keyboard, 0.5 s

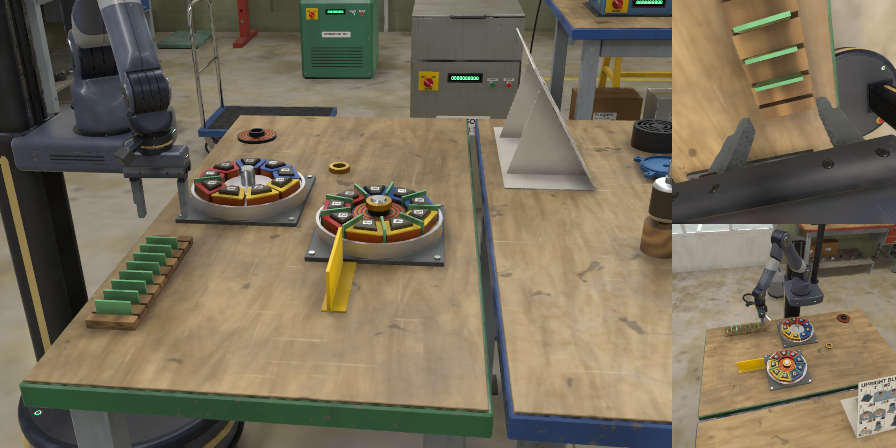R -334 560 1249, 0 100 0, -100 0 9, 70. Base. Camera 641, -1 43 90, 100 3 0

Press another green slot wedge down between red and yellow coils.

> a6 f6 s27 e2
